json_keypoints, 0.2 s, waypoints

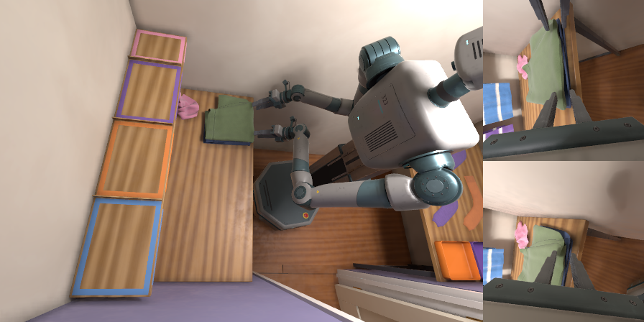R 347 -438 65, 68 -20 -71, -70 10 -70, 34. L 376 -250 68, 64 -35 -68, -70 9 -71, 33. Base. Camera 768 282 1202, -22 -31 -92, -97 17 17
{"right": {"points": [265.9, -414.5, 149.5, 366.5, -440.9, 83.9, 328.2, -435.5, 45.6]}, "left": {"points": [299.2, -207.6, 150.0, 357.3, -247.2, 49.3, 394.5, -252.1, 86.6]}, "base": [0.0, 0.0, 0.000]}

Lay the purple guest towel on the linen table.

{"right": {"points": [254.8, -411.6, 156.3, 355.5, -437.9, 90.8, 317.2, -432.5, 52.3]}, "left": {"points": [288.1, -206.0, 156.0, 345.9, -245.3, 54.7, 384.3, -250.1, 93.2]}, "base": [0.1, 0.0, 0.000]}
